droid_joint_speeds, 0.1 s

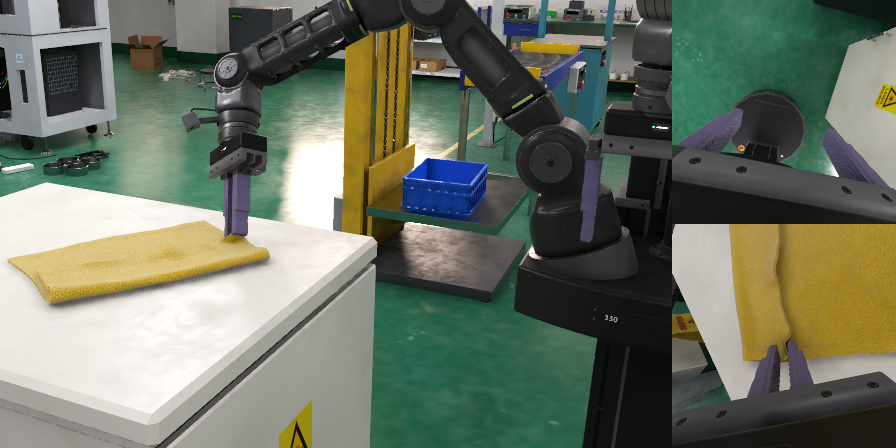R joints 87 16 13 84 26 71 -57, 295 -641 947, 50 26 -83, -37 -80 -47, 13. L joints -60 21 -20 97 -8 76 43, 388 -47 1061, 0 0 -100, 0 -100 0, 110. Torso joints 522. Camera 1269 -26 1347, -86 -39 -32, -42 91 2

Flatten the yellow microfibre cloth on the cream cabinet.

[0.00, 0.00, 0.00, 0.00, 0.00, 0.00, 0.00, 0.68, 0.00, 0.00, 0.00, 0.00, 0.00, 0.00, 0.00, 0.00, 0.000]
